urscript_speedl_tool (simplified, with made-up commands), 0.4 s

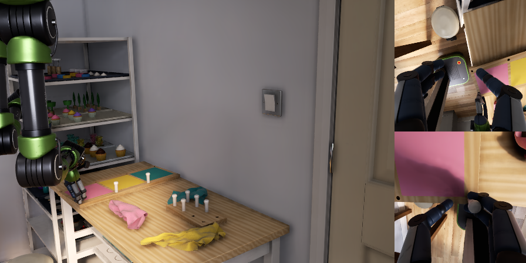R -488 562 1442, 8 96 26, 72 12 -68, 23, tips 0 -22 145, 12 22 147, -12 13 143. L -677 422 1627, 0 100 0, 96 0 29, 60, tips 0 39 145, 12 -38 146, -12 -37 146. Base. Camera 1383, -1 21 98, 100 3 0

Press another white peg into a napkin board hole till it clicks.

right: speedl(in_tool([0.014, 0.002, -0.005, -0.14, 0.06, 0.50]), a=5)
right: rq_move(159)
right: set_thumb([0.000, 0.000, 0.000])
right: set_index([0.000, 0.000, 0.000])
right: set_middle([0.000, 0.000, 0.000])
left: speedl(in_tool([0.000, 0.000, 0.000, 0.00, 0.00, 0.00]), a=5)
left: rq_move(134)
left: set_thumb([0.000, 0.000, 0.000])
left: set_index([0.000, 0.000, 0.000])
left: set_middle([0.000, 0.000, 0.000])
set_base([0.000, 0.000, 0.000])
